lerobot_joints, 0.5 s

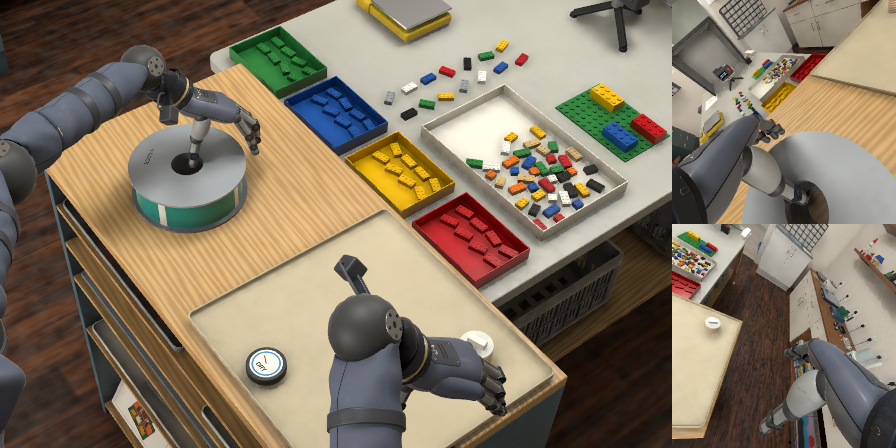R joints 102 13 -74 83 -115 96 -115, 596 4 1167, 0 0 -100, 100 0 0, 96, tips 15 -12 123, 21 106 124, 4 106 125, -13 107 122, -28 104 102. L joints 58 77 -57 41 115 -59 -46, 502 713 930, 5 -9 -99, -100 0 -5, 92, tips 15 7 124, 21 -100 126, 5 -100 126, -13 -100 121, -28 -100 104. Torso joints 681. Camera 250 -602 2218, 22 63 -74, 95 -30 3
{"right_j1.pos": 102.0, "right_j2.pos": 13.4, "right_j3.pos": -74.1, "right_j4.pos": 83.0, "right_j5.pos": -115.4, "right_j6.pos": 95.9, "right_j7.pos": -115.2, "right_grip.pos": 100, "right_thumb_x.pos": 14.9, "right_thumb_y.pos": -11.9, "right_thumb_z.pos": 123.1, "right_index_x.pos": 21.1, "right_index_y.pos": 105.6, "right_index_z.pos": 124.2, "right_middle_x.pos": 3.9, "right_middle_y.pos": 106.2, "right_middle_z.pos": 125.3, "right_ring_x.pos": -12.6, "right_ring_y.pos": 106.7, "right_ring_z.pos": 121.6, "right_little_x.pos": -28.2, "right_little_y.pos": 104.4, "right_little_z.pos": 102.2, "left_j1.pos": 58.1, "left_j2.pos": 76.8, "left_j3.pos": -56.9, "left_j4.pos": 41.5, "left_j5.pos": 115.3, "left_j6.pos": -58.8, "left_j7.pos": -45.7, "left_grip.pos": 96, "left_thumb_x.pos": 15.3, "left_thumb_y.pos": 6.8, "left_thumb_z.pos": 124.5, "left_index_x.pos": 21.0, "left_index_y.pos": -100.0, "left_index_z.pos": 125.5, "left_middle_x.pos": 4.5, "left_middle_y.pos": -99.9, "left_middle_z.pos": 125.8, "left_ring_x.pos": -13.0, "left_ring_y.pos": -100.1, "left_ring_z.pos": 121.3, "left_little_x.pos": -27.6, "left_little_y.pos": -100.4, "left_little_z.pos": 104.4, "t1.pos": 680.9}

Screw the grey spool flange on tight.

{"right_j1.pos": 102.0, "right_j2.pos": 13.4, "right_j3.pos": -74.1, "right_j4.pos": 83.0, "right_j5.pos": -115.4, "right_j6.pos": 95.9, "right_j7.pos": -115.2, "right_grip.pos": 100, "right_thumb_x.pos": 14.9, "right_thumb_y.pos": -11.9, "right_thumb_z.pos": 123.1, "right_index_x.pos": 21.1, "right_index_y.pos": 105.6, "right_index_z.pos": 124.3, "right_middle_x.pos": 3.9, "right_middle_y.pos": 106.2, "right_middle_z.pos": 125.3, "right_ring_x.pos": -12.6, "right_ring_y.pos": 106.7, "right_ring_z.pos": 121.6, "right_little_x.pos": -28.2, "right_little_y.pos": 104.3, "right_little_z.pos": 102.2, "left_j1.pos": 55.2, "left_j2.pos": 82.5, "left_j3.pos": -60.8, "left_j4.pos": 52.9, "left_j5.pos": 103.8, "left_j6.pos": -44.9, "left_j7.pos": -14.1, "left_grip.pos": 96, "left_thumb_x.pos": 15.4, "left_thumb_y.pos": 7.4, "left_thumb_z.pos": 124.4, "left_index_x.pos": 20.9, "left_index_y.pos": -100.2, "left_index_z.pos": 125.5, "left_middle_x.pos": 4.6, "left_middle_y.pos": -100.1, "left_middle_z.pos": 125.8, "left_ring_x.pos": -13.0, "left_ring_y.pos": -100.3, "left_ring_z.pos": 121.3, "left_little_x.pos": -27.3, "left_little_y.pos": -100.7, "left_little_z.pos": 104.1, "t1.pos": 680.9}
